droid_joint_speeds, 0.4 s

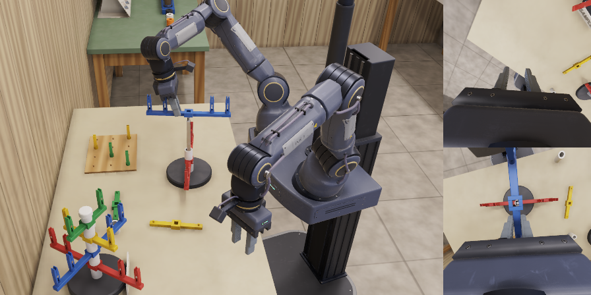R joints 24 32 54 87 -31 94 -122, 427 -167 260, -25 10 -96, 38 93 0, 15. L joints 1 22 -26 72 -9 80 -6, 468 438 271, 0 0 -100, 31 -95 0, 34. Torso joints 505. Base. Camera 818 1098 1071, -32 -74 -59, -92 38 3

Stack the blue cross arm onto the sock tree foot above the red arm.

[0.00, 0.05, -0.03, 0.06, -0.04, -0.10, 0.02, 1.00, 0.00, 0.00, 0.00, 0.00, 0.00, 0.00, 0.00, 0.69, 0.000, 0.000, 0.000, 0.000]
